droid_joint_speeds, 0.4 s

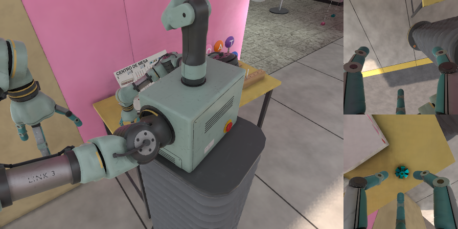R joints 70 20 -105 80 96 -79 -6, 503 -98 76, 0 -1 -100, -8 100 -1, 63, tips 0 -39 146, 34 20 147, -34 19 146. L joints 143 74 -95 133 -105 147 -82, 243 341 544, 0 0 -100, 0 -100 0, 142, tips 0 82 147, 71 -41 147, -71 -41 147. Torso joints 493. Base. Camera -284 442 988, 50 -56 -66, -77 -64 -4

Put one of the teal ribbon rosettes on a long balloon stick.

[0.00, -0.01, 0.00, -0.01, -0.01, 0.01, 0.00, 0.56, 0.000, 0.000, 0.000, 0.000, 0.000, 0.000, 0.000, 0.000, 0.000, 0.00, 0.00, 0.00, 0.00, -0.01, 0.00, -0.01, 0.00, 0.000, 0.000, 0.000, 0.000, 0.000, 0.000, 0.000, 0.000, 0.000, 0.000, 0.000, 0.000, 0.000]
